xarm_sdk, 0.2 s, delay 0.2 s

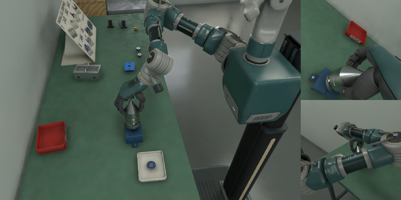R 465 -37 159, 0 0 -100, 100 0 0, 47, tips 16 16 124, 25 76 126, 7 80 126, -10 43 56, -22 42 51. Base. Camera 474 609 821, -9 -72 -69, -99 13 -1
arm.set_servo_cartesian([465.4, -36.6, 158.9, 179.9, -0.2, 90.1])
arm.set_gripper_position(419)
arm.move_thumb(16.1, 15.6, 124.3)
arm.move_index(24.6, 76.4, 125.6)
arm.move_middle(6.6, 79.6, 125.8)
arm.move_ring(-9.8, 43.0, 55.9)
arm.move_little(-21.9, 41.8, 51.1)
base.move(0.0, 0.0, 0.0)

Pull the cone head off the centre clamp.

arm.set_servo_cartesian([464.1, -37.3, 185.1, 179.9, -0.1, 90.1])
arm.set_gripper_position(288)
arm.move_thumb(17.7, 55.1, 112.4)
arm.move_index(22.0, 57.6, 121.4)
arm.move_middle(6.1, 58.1, 119.2)
arm.move_ring(-10.0, 42.3, 56.1)
arm.move_little(-21.4, 41.4, 51.5)
base.move(0.0, -0.1, 0.0)
